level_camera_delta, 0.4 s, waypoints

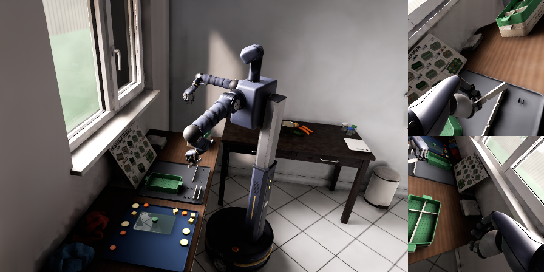R -71 831 2226, 0 100 0, -77 0 -64, 14, tips 15 32 125, 21 61 125, 4 61 126, -12 62 122, -28 63 109. L -19 1029 1616, -1 100 2, 75 2 -67, 0, tips 15 -40 124, 24 -54 126, 6 -54 126, -9 -40 59, -20 -38 54. Base. Camera 1119, 2 45 89, 100 -5 0

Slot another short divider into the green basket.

R500500500500500500499t500500500i500500500m500500500r500500500l500500500 L510477645502542501500t502482493i498510496m499509496r500500500l501500500 B500500500
